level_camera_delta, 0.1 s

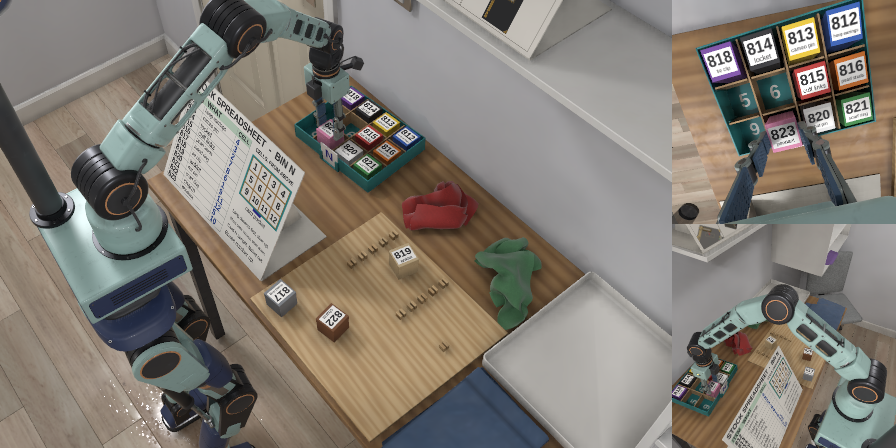R -69 1361 1321, 0 100 0, 68 0 -74, 48. Base. Camera 2251, -3 80 60, 100 4 0

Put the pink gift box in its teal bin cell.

R500505500500500500496
